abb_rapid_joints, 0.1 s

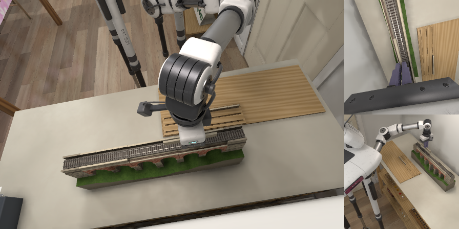R joints -19 110 83 77 72 100 53, 773 -214 220, 0 -1 -100, -92 40 0, 4. Torso joints 580. Base. Camera 932 -302 670, -46 16 -87, 52 85 -12
MoveAbsJ [-19.0,109.6,83.2,76.6,72.0,100.4,53.3], vmax, fine, tool0;
g_MoveTo 4.3;
Set_torso [580.0];
Set_base [0.0,0.0,0.0];

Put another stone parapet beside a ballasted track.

MoveAbsJ [-19.7,108.0,84.6,75.1,74.0,99.2,56.1], vmax, fine, tool0;
g_MoveTo 4.5;
